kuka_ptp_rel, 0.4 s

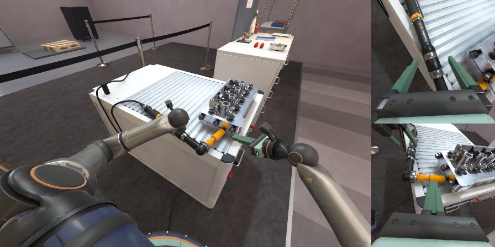R joints 46 16 -49 90 -119 52 -27, 538 79 136, 37 77 -52, 93 -34 15, 0. L joints 31 44 -34 114 -164 102 100, 496 349 94, 49 42 -77, 84 -45 29, 80. Torso joints 286. Camera 109 46 562, 62 40 -68, 55 -84 0

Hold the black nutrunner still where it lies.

R: PTP_REL {A1 -1.90, A2 -6.35, A3 -1.87, A4 -11.41, A5 -3.80, A6 -8.41, A7 -2.38}
R: GRIP(0.2)
L: PTP_REL {A1 8.07, A2 -5.47, A3 -8.13, A4 -5.25, A5 1.87, A6 8.76, A7 12.11}
